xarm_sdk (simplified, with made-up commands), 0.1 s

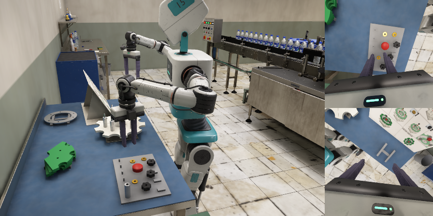R 360 -380 259, 0 0 -100, 66 -76 0, 108. L 367 426 167, 0 -1 -100, -89 -45 1, 34. Base. Camera 324 1375 699, -9 -92 -37, -100 10 1
right.set_servo_cartesian([359.7, -379.7, 258.5, 180.0, 0.0, 41.0])
right.set_gripper_position(717)
left.set_servo_cartesian([366.6, 425.8, 166.5, 179.7, -0.6, -63.4])
left.set_gripper_position(224)
base.move(0.0, 0.0, 0.0)

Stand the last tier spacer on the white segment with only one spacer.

right.set_servo_cartesian([359.7, -379.6, 258.6, 179.9, 0.0, 41.0])
left.set_servo_cartesian([369.7, 490.4, 146.0, 180.0, 0.1, -65.9])
base.move(-0.2, 0.0, 0.0)
